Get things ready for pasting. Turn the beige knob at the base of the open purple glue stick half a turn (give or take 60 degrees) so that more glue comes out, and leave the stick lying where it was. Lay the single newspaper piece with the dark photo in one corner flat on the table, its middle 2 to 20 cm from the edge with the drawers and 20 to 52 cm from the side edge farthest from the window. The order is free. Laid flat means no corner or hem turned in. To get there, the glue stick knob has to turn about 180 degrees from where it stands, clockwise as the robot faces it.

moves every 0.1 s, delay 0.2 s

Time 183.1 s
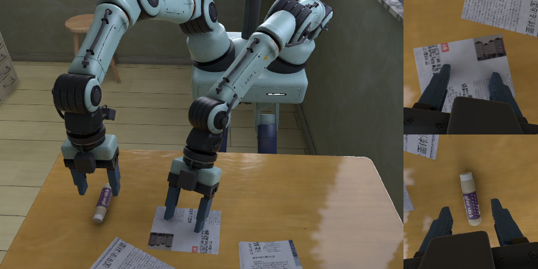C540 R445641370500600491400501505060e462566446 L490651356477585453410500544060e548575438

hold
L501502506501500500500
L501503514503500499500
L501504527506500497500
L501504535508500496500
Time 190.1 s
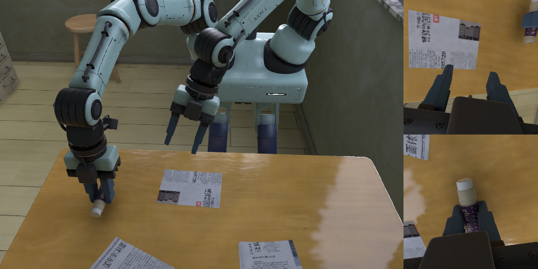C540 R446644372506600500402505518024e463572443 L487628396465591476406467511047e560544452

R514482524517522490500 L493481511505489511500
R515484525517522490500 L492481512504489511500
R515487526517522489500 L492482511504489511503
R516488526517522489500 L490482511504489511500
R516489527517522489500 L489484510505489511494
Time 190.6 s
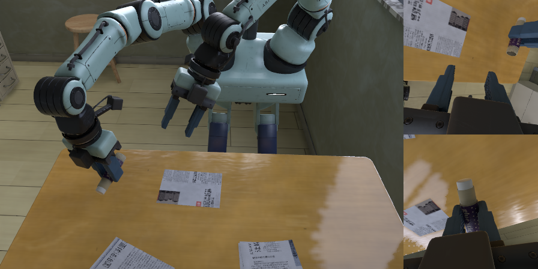C540 R452636381522596518413511548024e463577441 L484621400455586476412453495047e565538456

R517489527517522489500 L487485510505489511500
R516490526517522490500 L486487510504489511500
R517491525516522490500 L485494506504489511500
R516492523516521490500 L484500502504489511500
R514493519513517492500 L486506499504491509500
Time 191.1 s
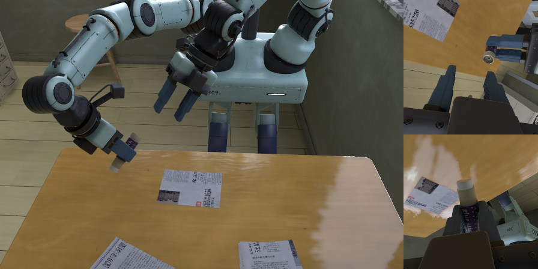C540 R460631394548582531439506579024e458573445 L478613405445579472425439475045e566535460

R511495514510512494500 L490506498503493506500
R507497508505507497500 L495504498
L498502499
L499501500500500501500
hold
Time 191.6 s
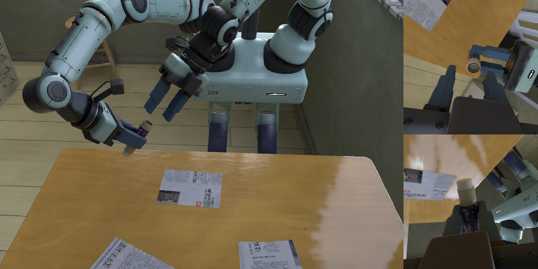C540 R465629399560574531454500589024e455568449 L474616404441575470433434466045e563536460

hold
hold
hold
hold
L495505496499500500495
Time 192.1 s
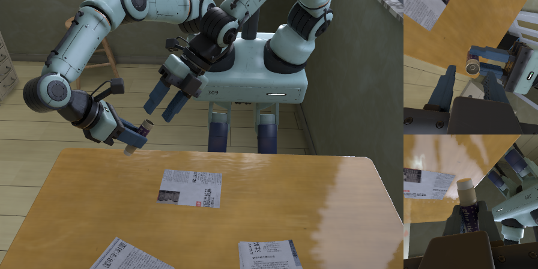C540 R465629400560573531455500589024e455568449 L474616404440575470434433466045e563536459

L490511493499500500491
L487515492
L488514493
L492508496
hold
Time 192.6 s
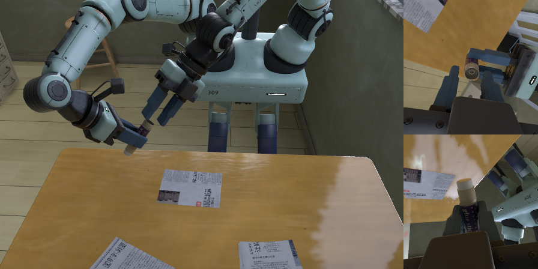C540 R465629399560573531455500589024e455568449 L470620402441574470434433466036e559540457

hold
L500500500500500500483
hold
hold
hold
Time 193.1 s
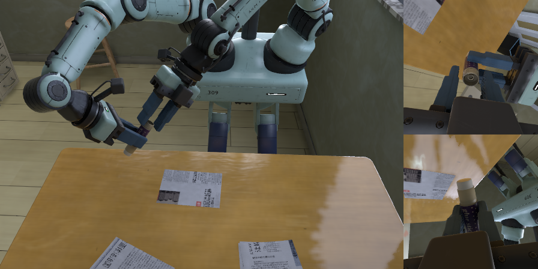C540 R465629400560573531455500589024e455568449 L469621402440574469434433466024e558541457

hold
hold
L500500500492510496500
L501501500483522492500
L501500500473534486500
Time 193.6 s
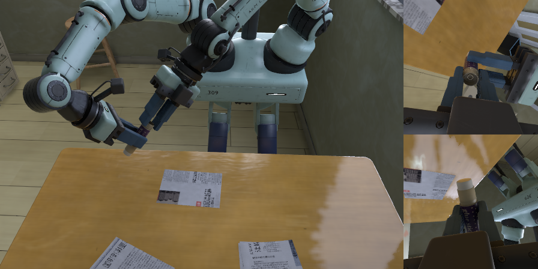C540 R465629399560573531455500589024e455568449 L469621402440574470434433466024e558541456

L500500500467541483500
L500500500464545481500
R499500500500500499500 L499500500463546481500
L500500500463546481500
L500500500463546481500
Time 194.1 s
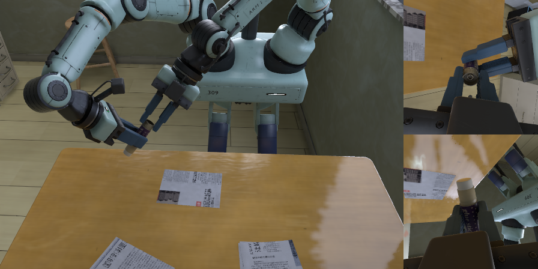C540 R465629399560574531455500589024e455568449 L469621402440574470422455544024e562542453

L501500500463546480500
L501500501463546480500
L501500500463547480500
L501500500463547480500e513511486
L501500500464546480500
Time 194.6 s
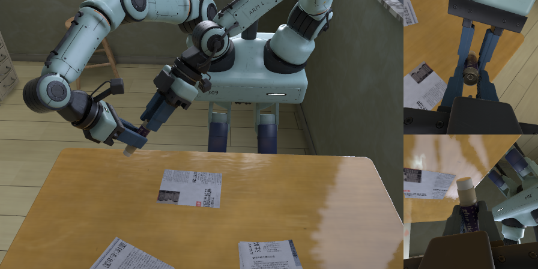C540 R465629399561573531455500589024e455568449 L469621402440574469463509593024e565545449

L502500500464546481500
L501500500464546481500
L501500500464545481500
L501500500468539483500
L500500500475531487500
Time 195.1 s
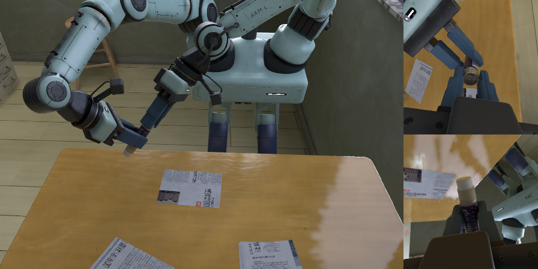C540 R465629399561573531455500589024e455568449 L469620402440574470544562565024e570550444

L500500500485519492500
L501500500493509496500
hold
hold
hold
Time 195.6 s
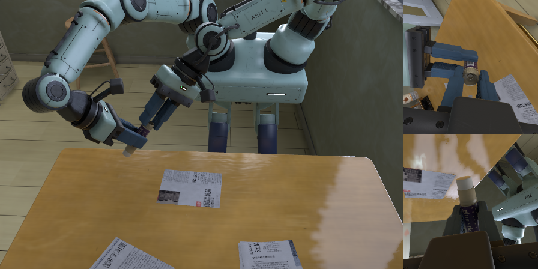C540 R465629399561573531455500589024e455568449 L469621402440574470566567533024e571551443

hold
hold
hold
hold
hold
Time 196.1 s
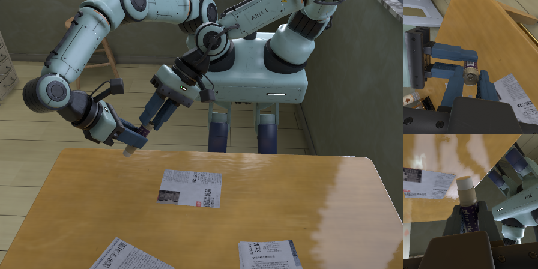C540 R465629399561573531455500589024e455568449 L469621402440574470566567533024e571551443

hold
hold
hold
hold
hold
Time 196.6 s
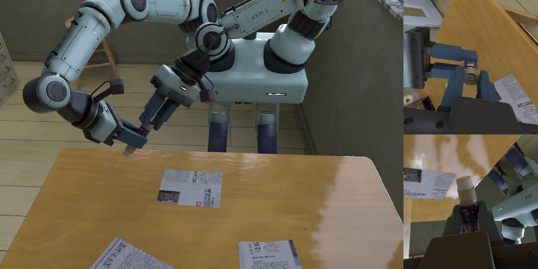C540 R465629399561573531455500589024e455568449 L469621402440574470566567533024e571551443

hold
hold
hold
hold
hold
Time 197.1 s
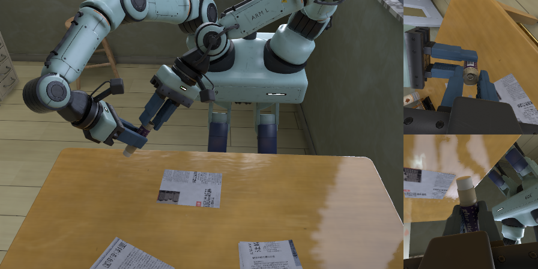C540 R465629399561573531455500589024e455568449 L469621402440574470566567533024e571551443

hold
hold
hold
hold
hold
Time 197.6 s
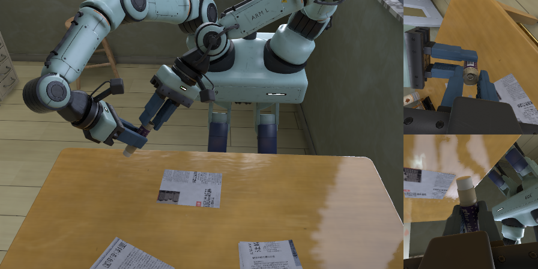C540 R465629399561573531455500589024e455568449 L469621402440574470566567533024e571551443

hold
hold
hold
hold
L500500499500499500518
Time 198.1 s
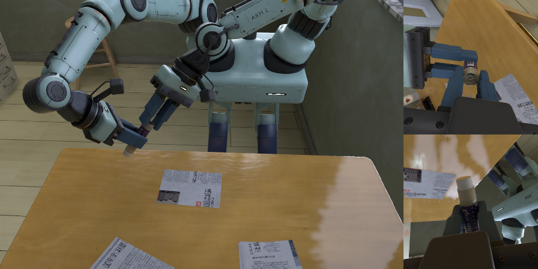C540 R465629399561573531455500589024e455568449 L469621402440574470566567533024e571551443

hold
hold
L500499501
hold
L504495503
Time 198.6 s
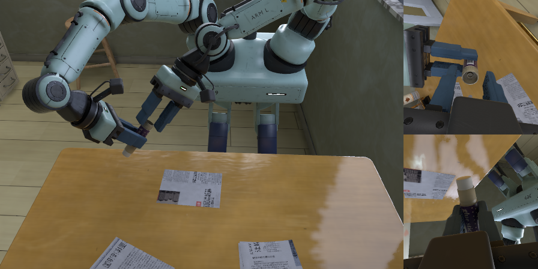C540 R464629400561573531455500589024e455568449 L469621402440574469566567533042e571551443

L509490504
R498501496498497502500 L515482507500500500505
R495502491495492504500 L519477509500500500503
R490503484490486506500 L520473511
R486504480487482508500 L520472511
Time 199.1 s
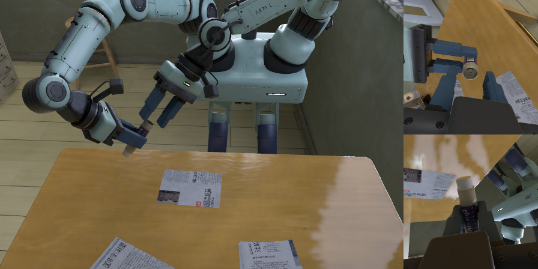C540 R464630399560574531453501588024e456569448 L473617403440574469566567533046e576547445

R484505476484480510500 L518473511
R483507475484479510500 L517475509
R482508474483478510500 L513479507
R482510475484478510500 L510485504
R483510474483478511500 L505491502
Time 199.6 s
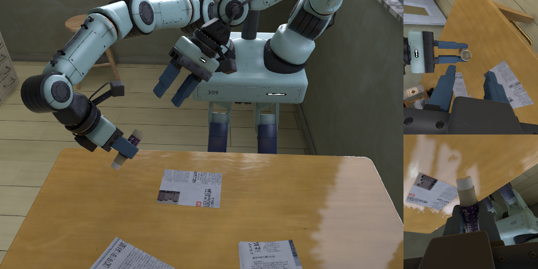C540 R458632390541587528430510571024e461577442 L481605408440574469566567533045e585540451

R484510474484478511500
R485511474483478510500
R486513475483478510500
R486517478483479510500
R488520480483479510500
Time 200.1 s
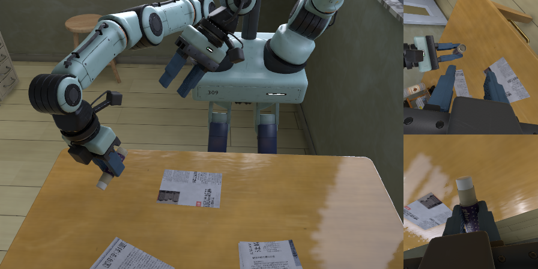C540 R451636378518597515409511540024e464578440 L483601408440574469566567533045e586539452

R490523482484479510500
R492524485485480509500
R495523491489486507500
R497519496
R499515499
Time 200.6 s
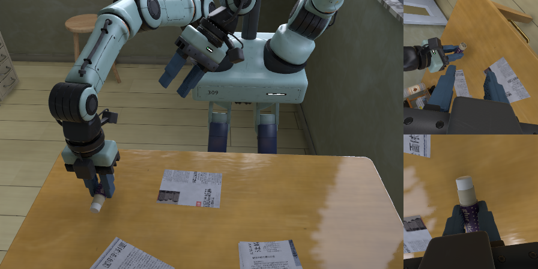C540 R446646370502600495400502507024e463569444 L483602408440574469566567533045e586540452

R499512500
R500508500
R500505500
hold
hold
